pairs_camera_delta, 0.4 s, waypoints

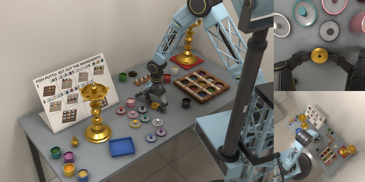R 105 81 1926, 0 78 62, -66 -47 59, 52, tips 0 -39 161, 30 125 157, 0 36 163, -30 125 156. Base. Camera 1284, 0 -78 -63

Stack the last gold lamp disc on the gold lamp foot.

position x=+0 y=+0 z=+0 grip=-6 thumb thumb_x=+0 thumb_y=+6 thumb_z=-3 index index_x=+0 index_y=+0 index_z=+0 middle middle_x=+0 middle_y=+0 middle_z=+0 ring ring_x=+0 ring_y=+0 ring_z=+0 | base forward=+0 left=+0 turn_left=+0.0
